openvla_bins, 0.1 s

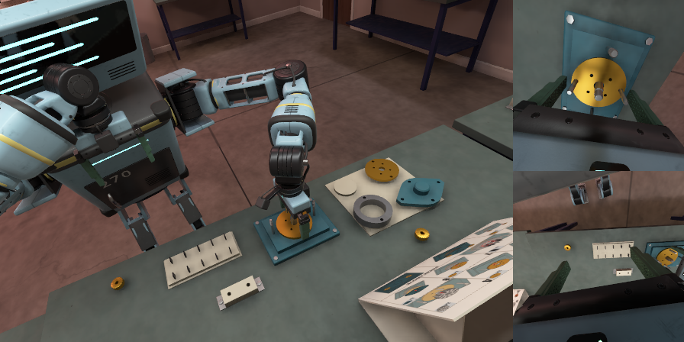R -305 -8 650, 16 73 67, 83 -46 30, 110. L 103 130 764, 16 73 67, -38 -58 72, 110. Base. Camera 676, -16 -73 -67

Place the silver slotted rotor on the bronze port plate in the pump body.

128 128 128 128 128 128 255 126 121 121 128 128 128 255 128 128 128
